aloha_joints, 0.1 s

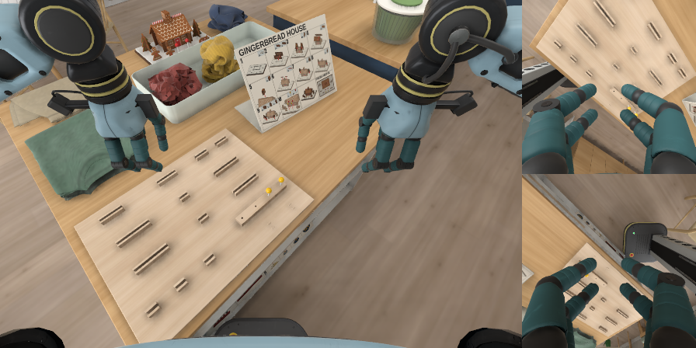R joints 89 58 -72 120 -81 105 64, 402 -206 349, -1 1 -100, -100 0 1, 28, tips 19 -22 131, 19 22 131, -19 22 131, -19 -22 131. L joints 86 56 -69 120 97 -106 -115, 404 192 351, 0 0 -100, 100 0 0, 29, tips 18 22 131, 19 -23 131, -19 -23 131, -19 23 131. Torso joints 835. Base. Head 0 55. Camera 133 -7 684, 57 0 -82, 0 -100 0
[1.503, 0.983, -1.198, 2.098, 1.701, -1.852, -2.010, 0.26, 0.018, 0.022, 0.131, 0.019, -0.023, 0.131, -0.019, -0.023, 0.131, -0.019, 0.023, 0.131, 1.561, 1.004, -1.262, 2.102, -1.417, 1.827, 1.115, 0.25, 0.019, -0.022, 0.131, 0.019, 0.022, 0.131, -0.019, 0.022, 0.131, -0.019, -0.022, 0.131, 0.835, 0.000, 0.000, 0.000, 0.001, 0.961]

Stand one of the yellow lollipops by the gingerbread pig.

[1.505, 0.958, -1.205, 2.077, 1.693, -1.855, -2.006, 0.26, 0.018, 0.023, 0.131, 0.019, -0.022, 0.131, -0.019, -0.022, 0.131, -0.019, 0.023, 0.131, 1.554, 1.013, -1.264, 2.088, -1.423, 1.823, 1.090, 0.25, 0.019, -0.023, 0.131, 0.019, 0.023, 0.131, -0.019, 0.021, 0.130, -0.019, -0.022, 0.131, 0.835, 0.008, -0.013, 0.012, 0.000, 0.961]
